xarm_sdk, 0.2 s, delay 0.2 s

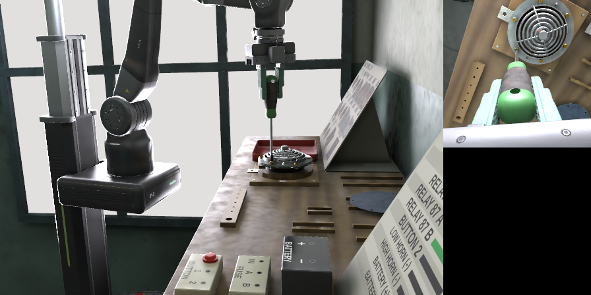R 548 -110 224, 0 0 -100, 73 68 0, 31. Base. Camera 893 -1253 378, -38 90 -23, 93 38 -4
arm.set_servo_cartesian([548.3, -109.8, 224.4, 179.8, 0.2, 133.1])
arm.set_gripper_position(243)
base.move(0.0, 0.0, 0.0)

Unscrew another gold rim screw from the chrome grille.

arm.set_servo_cartesian([548.9, -108.3, 227.7, 179.8, -0.2, 159.3])
arm.set_gripper_position(165)
base.move(0.0, -0.1, 0.0)
